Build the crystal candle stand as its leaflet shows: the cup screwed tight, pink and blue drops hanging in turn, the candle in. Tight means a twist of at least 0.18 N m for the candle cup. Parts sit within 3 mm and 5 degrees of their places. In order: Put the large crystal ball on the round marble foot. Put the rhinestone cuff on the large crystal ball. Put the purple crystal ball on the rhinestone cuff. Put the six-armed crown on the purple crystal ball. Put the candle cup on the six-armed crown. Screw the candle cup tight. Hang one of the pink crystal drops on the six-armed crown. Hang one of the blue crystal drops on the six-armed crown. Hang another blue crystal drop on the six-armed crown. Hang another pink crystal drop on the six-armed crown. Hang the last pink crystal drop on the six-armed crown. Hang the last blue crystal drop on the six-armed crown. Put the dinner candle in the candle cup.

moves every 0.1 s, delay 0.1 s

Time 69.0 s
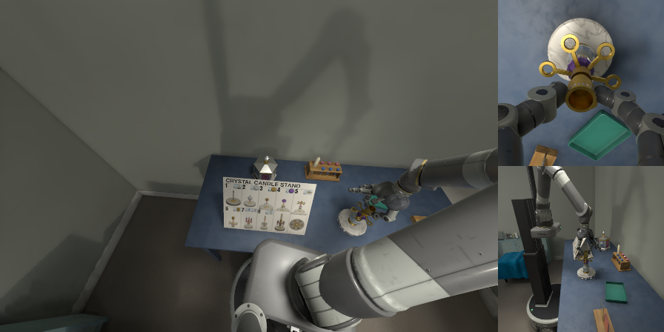C553 R636676324500600500484500599025t500475675i530604672m500523677r470605672e592535272

R500499500500553500500i500496502r500495502
R500499500499553500500i500494503r500495502
R500499500499553500500
R500499499500553500500i500496502r500496502
R500499499500552499500i500496501
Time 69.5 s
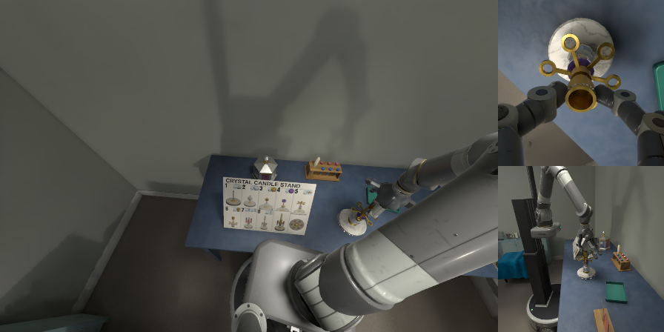C553 R636677324500600500577500564025t500475675i530598675m500523677r470597675e587534278

R500499499500553500500e493500508
R499500499500553500500
R499500499500553500500
R499499499500553500500
R499499499500553501500
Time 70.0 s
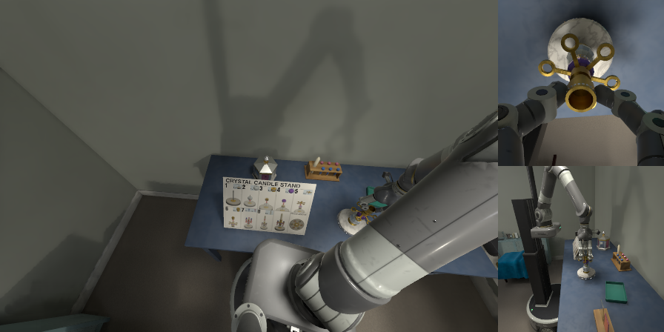C553 R637676323500600500594500467025t500475675i530595676m500523677r470595677e582534284

R499499499500552501500
R499499499499552500500
R499499500499553500500
R499500500500553500500e492502509
R499500500500553500500
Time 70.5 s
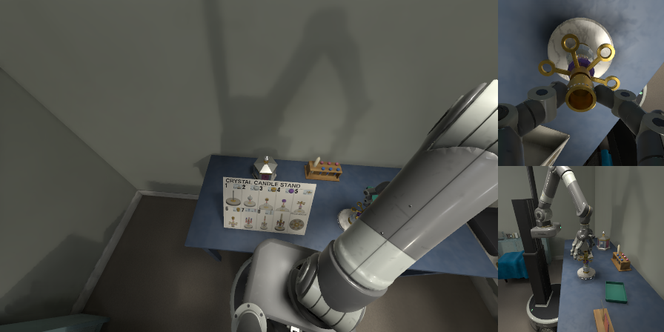C553 R637676323500600500520500402025t500475675i530595676m500523677r470595677e577535291

R499499500500553500500
R499500500500553500500
R499500500500540500500
R499500500500518500500
hold
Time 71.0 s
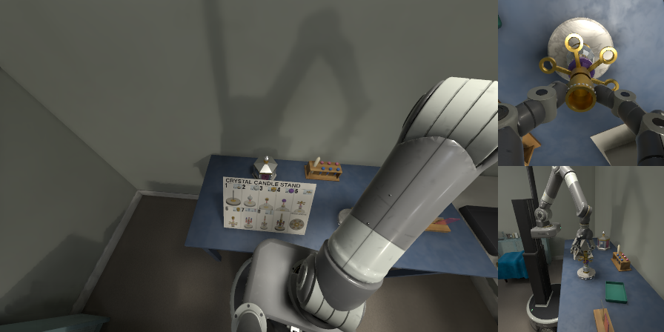C553 R636676323499600500438500422025t500475675i530595676m500523677r470595677e572536297

hold
Rt500520492m500469486
R499500500500500500500t500507498m500489497
Rt500499500m500501500
Rt500498500m500502500
Rt500497500m500503500
Rt500496500m500504500
R500500500t500493500i500513493m500507500r500515492
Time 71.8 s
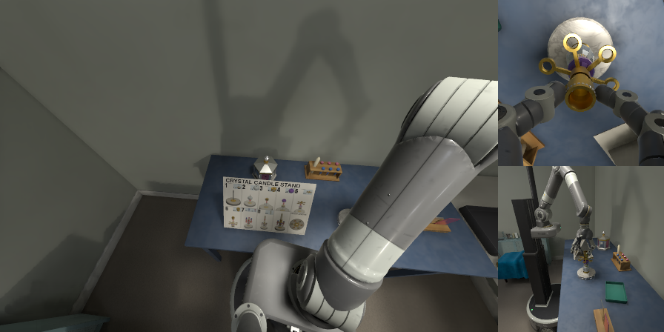C553 R636676323499600500437500423030t500472675i530595676m500525678r470595677e572536298

Ri500520489r500520488
Rt500497500m500504500r500521487
Ri500517488r500516489
R500500500500496500500i500511492r500512491
R500500500500477500500i500509493r500507494
